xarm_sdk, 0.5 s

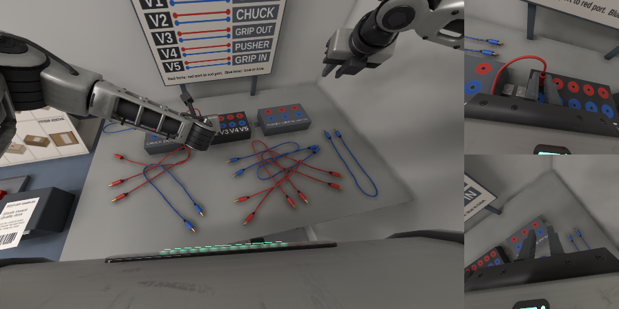R 509 -303 227, 55 -15 -82, -26 -97 0, 24. L 519 82 63, 82 12 -56, 14 -99 0, 11. Base. Head -3 57. Camera 110 -4 461, 54 -3 -84, -6 -100 0
right.set_servo_cartesian([509.4, -302.5, 227.3, 179.9, -34.9, -15.1])
right.set_gripper_position(182)
left.set_servo_cartesian([518.6, 82.5, 62.6, 179.6, -56.1, 8.6])
left.set_gripper_position(88)
base.move(0.0, 0.0, 0.0)
head.move(-3.4, 57.3)

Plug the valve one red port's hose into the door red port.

left.set_servo_cartesian([515.8, 81.6, 65.0, 179.6, -56.2, 8.6])
left.set_gripper_position(181)
base.move(-0.1, 0.0, 0.0)
head.move(-3.3, 57.2)
